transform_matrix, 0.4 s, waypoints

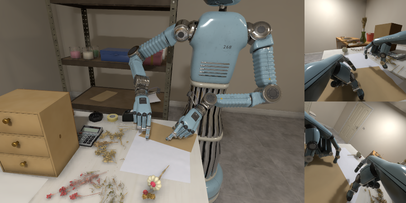R 408 -317 45, 4 1 -100, 97 26 4, 47, tips 16 40 127, 16 138 127, 7 69 81, -9 63 72, -20 61 62. L 373 -197 22, -17 -62 -77, -96 26 0, 48, tips 16 -40 127, 16 -139 127, 7 -69 81, -9 -62 71, -21 -60 63. Camera 1050 -206 493, -90 -12 -42, -15 99 3
right matrix: -0.257 0.966 0.035 0.408 0.966 0.257 0.005 -0.317 -0.004 0.035 -0.999 0.045; gripper: 0.047; thumb: 0.016 0.040 0.127; index: 0.016 0.138 0.127; middle: 0.007 0.069 0.081; ring: -0.009 0.063 0.072; little: -0.020 0.061 0.062
left matrix: -0.204 -0.965 -0.167 0.373 -0.740 0.263 -0.619 -0.197 0.641 -0.003 -0.767 0.022; gripper: 0.048; thumb: 0.016 -0.040 0.127; index: 0.016 -0.139 0.127; middle: 0.007 -0.069 0.081; ring: -0.009 -0.062 0.071; little: -0.021 -0.060 0.063

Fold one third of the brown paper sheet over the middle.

right matrix: -0.256 0.966 0.036 0.407 0.967 0.256 0.006 -0.316 -0.004 0.037 -0.999 0.027; thumb: 0.016 0.039 0.127; index: 0.016 0.137 0.127; ring: -0.010 0.063 0.072; little: -0.020 0.061 0.063
left matrix: -0.201 -0.965 -0.167 0.373 -0.741 0.262 -0.618 -0.199 0.640 0.000 -0.768 0.010; thumb: 0.017 -0.039 0.127; index: 0.017 -0.139 0.127; little: -0.020 -0.060 0.062
